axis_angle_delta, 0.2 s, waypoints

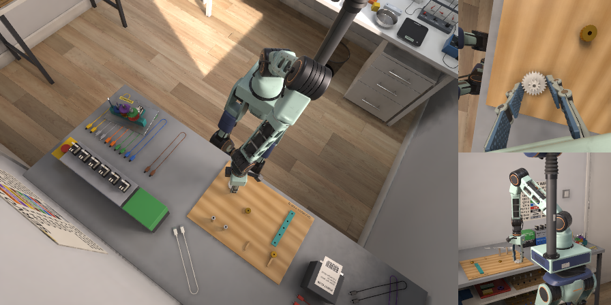R 408 114 32, 0 0 -100, 85 53 0, 50. Base. Camera 781 187 1173, -39 -14 -91, -56 82 11

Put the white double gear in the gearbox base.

position: 0.0 0.0 4.3; gripper: 4.4
base: 0.0 0.0 0.0
